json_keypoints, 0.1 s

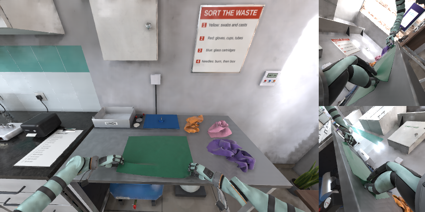R 425 -156 21, 40 45 -80, 53 60 60, 6, tips 13 30 104, 17 49 105, 4 49 105. L 458 229 21, 23 -60 -76, -28 71 -65, 5, tips 12 -31 104, 18 -49 105, 4 -49 105. Base. Head 2 27. Camera 108 3 599, 87 2 -50, 3 -100 0
{"right": {"points": [377.5, -210.0, 117.0, 418.5, -163.7, 13.3, 432.4, -147.9, 29.2], "thumb": [13.1, 30.1, 104.4], "index": [17.1, 49.3, 105.3], "middle": [3.6, 49.0, 105.0]}, "left": {"points": [430.1, 301.3, 112.8, 454.8, 238.0, 13.1, 461.7, 220.1, 29.3], "thumb": [12.5, -31.1, 104.3], "index": [17.6, -48.8, 105.2], "middle": [3.6, -48.7, 105.2]}, "base": [0.0, 0.0, 0.000], "head": [0.026, 0.473]}

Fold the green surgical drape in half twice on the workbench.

{"right": {"points": [377.5, -210.0, 118.1, 417.2, -165.2, 12.9, 433.7, -146.4, 31.8], "thumb": [13.1, 27.3, 104.4], "index": [18.2, 52.0, 105.3], "middle": [3.6, 52.0, 105.0]}, "left": {"points": [430.1, 301.4, 113.5, 453.9, 240.2, 11.9, 462.6, 218.0, 32.0], "thumb": [12.5, -27.1, 104.3], "index": [17.6, -51.7, 105.2], "middle": [3.7, -51.6, 105.1]}}
